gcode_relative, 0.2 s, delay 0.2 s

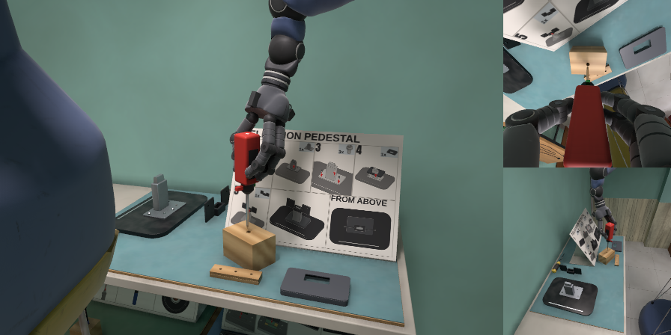R 643 -227 1056, -30 29 -91, -69 -72 0, 36, tips 0 -29 176, 15 29 178, -15 29 178. Base. Camera -116 -339 1290, 95 13 -29, 13 -99 -1

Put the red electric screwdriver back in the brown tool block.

G91 G1 X1.9 Y-0.4 Z-8.4 A-0.1 B0.0 C0.1 S20.9
